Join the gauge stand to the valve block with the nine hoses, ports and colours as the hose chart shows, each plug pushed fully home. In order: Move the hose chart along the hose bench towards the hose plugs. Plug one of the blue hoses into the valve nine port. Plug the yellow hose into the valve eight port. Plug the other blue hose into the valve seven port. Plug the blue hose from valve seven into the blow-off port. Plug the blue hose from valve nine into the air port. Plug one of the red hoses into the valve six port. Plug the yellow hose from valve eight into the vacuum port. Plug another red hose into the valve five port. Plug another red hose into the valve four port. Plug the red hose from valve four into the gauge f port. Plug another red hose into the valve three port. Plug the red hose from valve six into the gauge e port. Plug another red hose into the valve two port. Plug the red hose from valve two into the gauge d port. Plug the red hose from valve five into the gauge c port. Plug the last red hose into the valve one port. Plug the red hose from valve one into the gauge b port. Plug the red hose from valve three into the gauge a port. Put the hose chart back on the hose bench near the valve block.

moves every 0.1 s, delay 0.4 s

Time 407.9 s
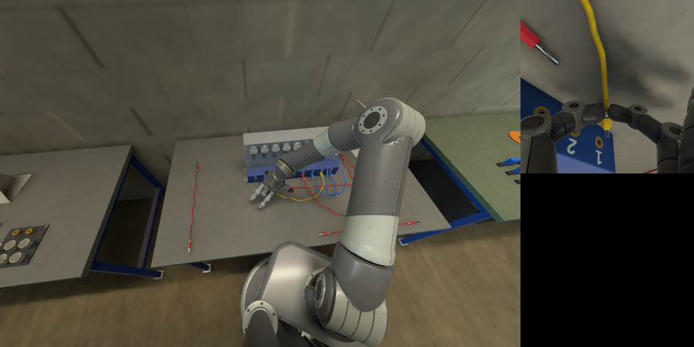C556 R511714368475596512441495420002t500485657i530616665m500510660r470615664e569565325 E524556

R539479496504519499500
R545479496504521498500
R548478499504523497500r500501500
R549477503503523496500i500501499r500501499
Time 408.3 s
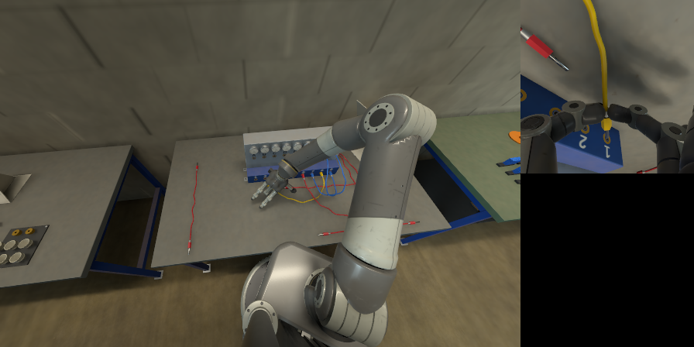C556 R516710367476596516434496425002t500485657i530619662m500510660r470615665e569559320 E524556

R549476508501522495500r500501499
R550477511499521494500r500503497
R550478517497518495500i500502498
R547478523497515495500
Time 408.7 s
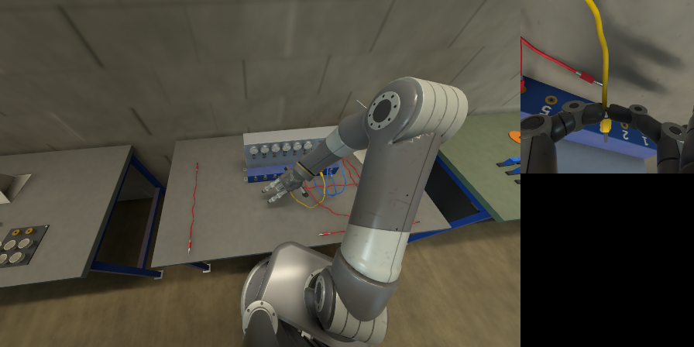C556 R536700366485595528413502450001t500485657i530619662m500510660r470616664e560544309 E524556

R542481527496512495500t500503499m500495498
R533486528496509496500m500494497
R524492527497506497500t500504498i500503497r500505496
R517496524498504498500t500505498m500492496r500504497
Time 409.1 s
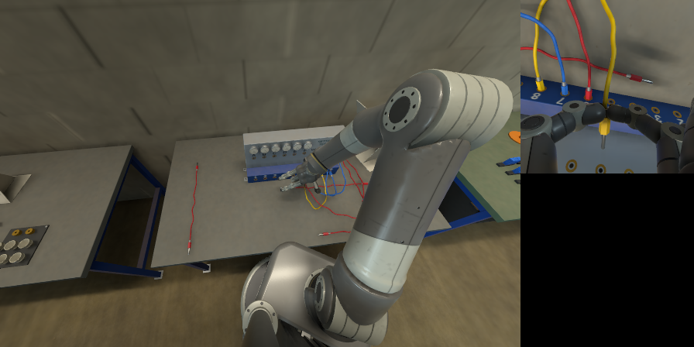C556 R558690371501595530403508479001t500485657i530617663m500510660r470614666e563538301 E524556

R510499518499503499500i500502498r500503498
R506499512500502499500t500506497i500502499m500491495r500500499
R503500506i500502499m500490494r500498501
R501500502500500499500t500507496i500501499m500489493r500497502
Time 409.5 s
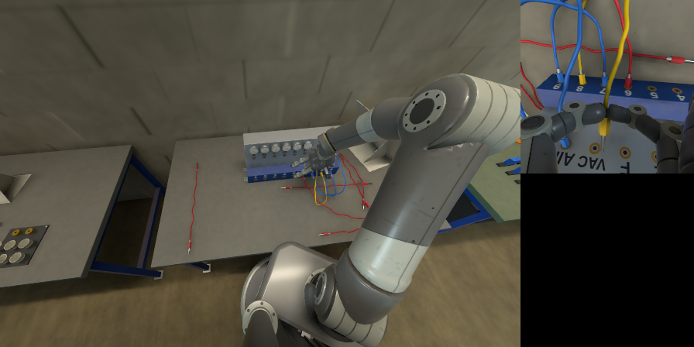C556 R574684383511596524401513493001t500486658i530616665m500509660r470615665e570541302 E524556

Ri500499501m500488493r500492505
hold
R500500500499499500500t500508495i500499500m500486492r500492505
R501505501489496500500i500498502r500492505
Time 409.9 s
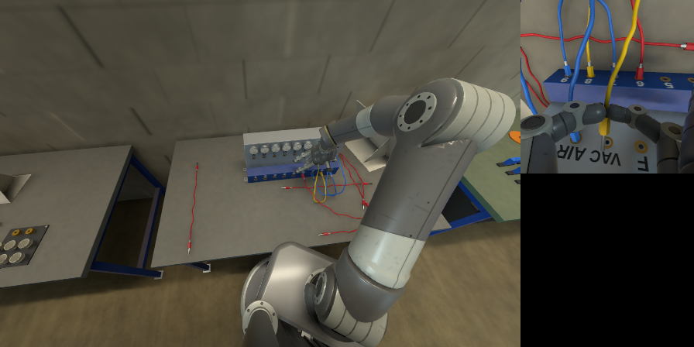C556 R577683389512597522401513496000t500486658i530615665m500510660r470616664e572544306 E524556

R501510503481493501500t500507496i500496503m500488493r500492505
R500509506486495501500t500508496i500492505r500492505
R499504508494498500500t500508495i500494504m500486491r500493503
R498499507t500507496i500497502m500488493r500495502
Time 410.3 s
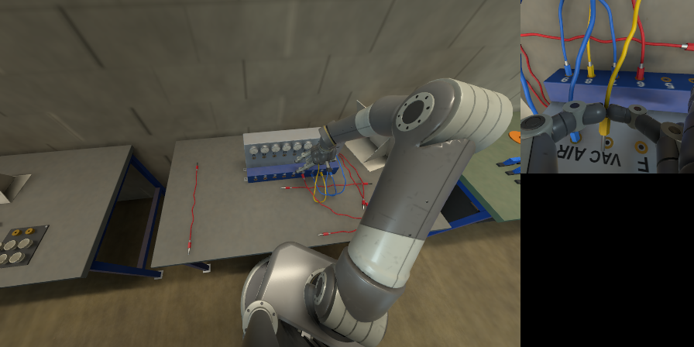C556 R577683389513597522401514495000t500486658i530613667m500510660r470608669e571544306 E524556

R499499507t500505497i500497502m500491495r500496501
R500500506502499500500i500498501r500497501
R500498504504498501500i500499500m500492495
R499492502508495501500
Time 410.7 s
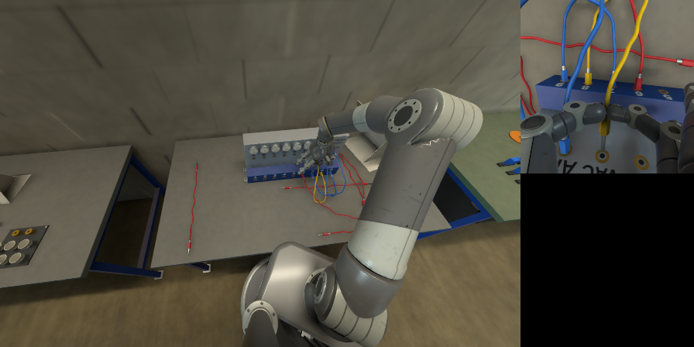C556 R577686390511599504402512486000t500486658i530606672m500509660r470599675e575553313 E524556

R498490501512492502500i500498501
R498491500515491502500i500496502m500491495
R500494501515491502500
R499496503512492502500t500507496m500490495
